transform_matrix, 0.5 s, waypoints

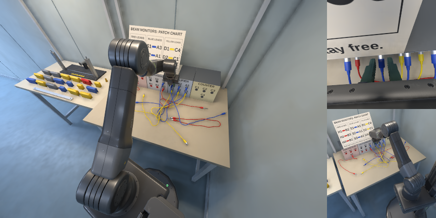R 205 -714 961, 9 -37 -92, -97 -24 0, 25. Base. Head -57 50. Camera -128 -68 1531, 35 -54 -77, -84 -54 0
matrix: 0.220 -0.971 0.094 0.205 -0.898 -0.239 -0.371 -0.714 0.382 -0.003 -0.924 0.961; gripper: 0.025
base: 0.000 0.000 0.000
head: -1.002 0.873

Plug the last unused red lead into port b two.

matrix: 0.218 -0.971 0.095 0.201 -0.895 -0.237 -0.378 -0.702 0.390 -0.002 -0.921 0.974; gripper: 0.030
